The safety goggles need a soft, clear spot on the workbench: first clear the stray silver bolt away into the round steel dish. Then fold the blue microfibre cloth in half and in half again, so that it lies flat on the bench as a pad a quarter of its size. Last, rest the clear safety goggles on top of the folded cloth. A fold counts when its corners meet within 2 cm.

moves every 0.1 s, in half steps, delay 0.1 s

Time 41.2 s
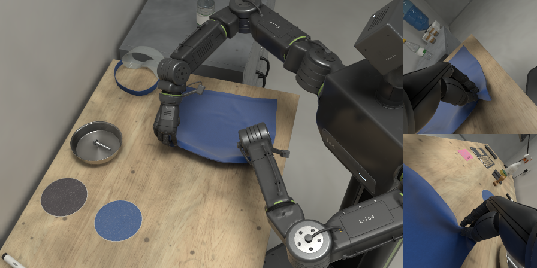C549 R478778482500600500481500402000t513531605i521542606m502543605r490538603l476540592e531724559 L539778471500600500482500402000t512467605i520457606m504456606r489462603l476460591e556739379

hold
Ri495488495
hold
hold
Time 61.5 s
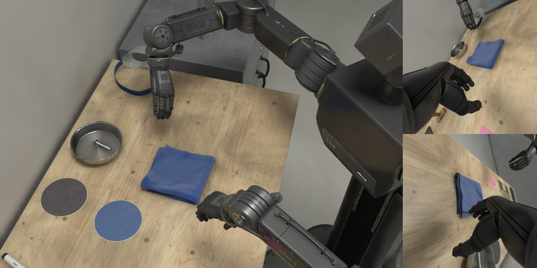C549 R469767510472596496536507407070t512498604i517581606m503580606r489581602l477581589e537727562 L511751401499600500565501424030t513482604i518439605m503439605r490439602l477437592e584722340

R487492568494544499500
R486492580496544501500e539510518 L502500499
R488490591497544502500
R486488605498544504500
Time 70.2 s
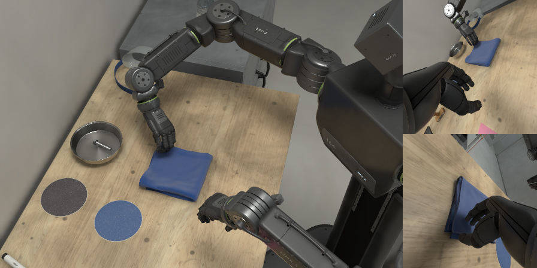C549 R471782484486598487574502433025t513521604i518558605m503558605r490558602l476560592e516721545 L511751401500600500564500423030t513482604i518439605m503439605r490439602l477437592e584722340

R502460499
hold
hold
hold
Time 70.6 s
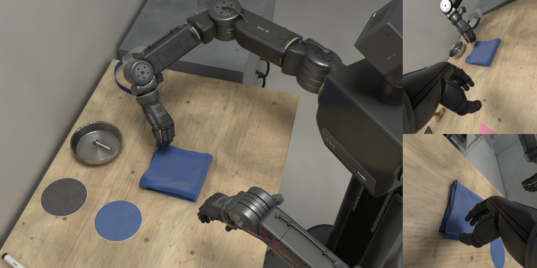C549 R471777484486598487574502433024t513521605i518558605m503558605r490558602l477560592e516720546 L511751401500600500564500423030t513482604i518439605m503439605r490439602l477437592e584722340

R497482535500506500500t500497500i500503500m500503500r500503500l500503500
R494468571500514500500t500491500i500508500m500509500r500508500l500508500
R490464594500526500500t500486500i500513500m500514500r500512500l500514500
R490474597500536500500t500483500i500517500m500517500r500514500l501513499
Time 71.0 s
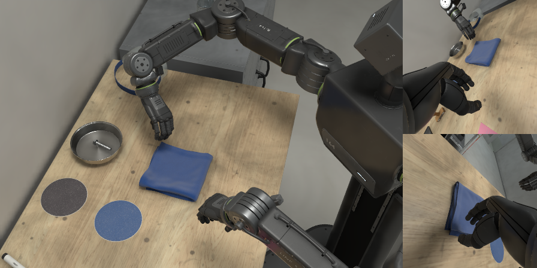C549 R469773494485598488569502428039t513514605i518565605m503565605r490565603l476568592e521720550 L511751401500600500564500423030t513482604i518439605m503439605r490439602l477437592e584721340

R488482595500544500500t500484500i500516500m500515500r500516500l501512498
R488484591500546500500m500510500
R489484587499546498500
R491484583499544498500l500503499
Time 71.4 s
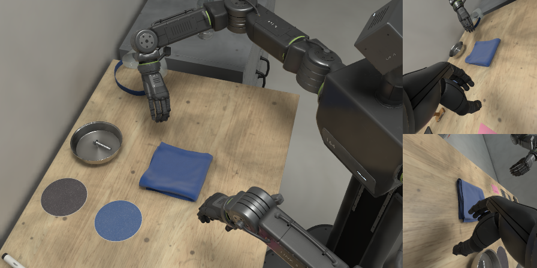C549 R466770510483598492547501412069t513498605i518580605m503580605r490580603l477579590e530722558 L511751401500600500564500423030t513482604i518439605m503439605r490439602l477437592e584722340

R491484583500544500500
R491484586502546499500e539514520
R489484587502548499500e535516518
R488484588500548500500e531516517
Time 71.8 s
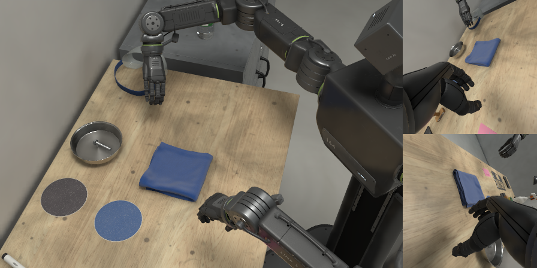C549 R464768525482598496521500402070t513498605i518581605m503580605r490581603l477581589e537724562 L511751401500600500564500423030t513482604i518439605m503439605r490439602l477437592e584722340

R488484588500546500500
R489484590500546500500
R489486590500546500500
R489484590500548500500
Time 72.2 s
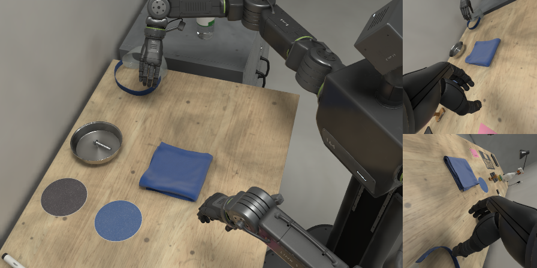C549 R462765541482598501493500400070t513498605i518581605m503580605r490581603l477582589e542726565 L511751401500600500564500423030t513482604i518439605m503439605r490439602l477437592e584722340

R487484594500548500500e515490509
R487484600500548500500
R485486611498546501500
R484490619497544502500
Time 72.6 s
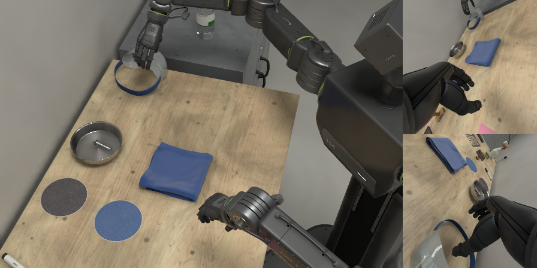C549 R459763557483598505468499405070t513498605i518581605m503580605r490581603l477582589e544725566 L511751401500600500564500423030t513482604i518439605m503439605r490439602l477437592e584722340

R487514607497536502500
R490544581497526502500
R496548547
R499530521501506502500
